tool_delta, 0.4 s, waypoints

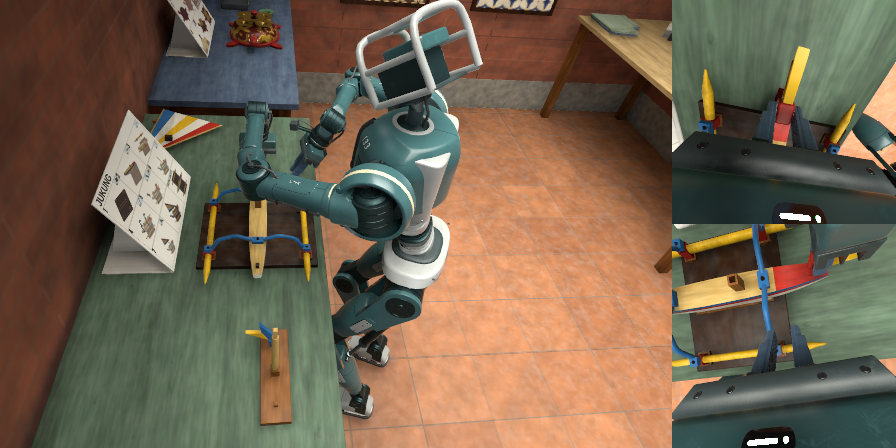R -43 911 1140, -49 87 -8, -16 0 99, 20. L -163 949 1195, -1 100 3, 99 0 10, 21. Base. Camera 1062, 7 70 71, 100 -9 0

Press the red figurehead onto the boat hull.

R531425522505516493496 L500500501500500500479
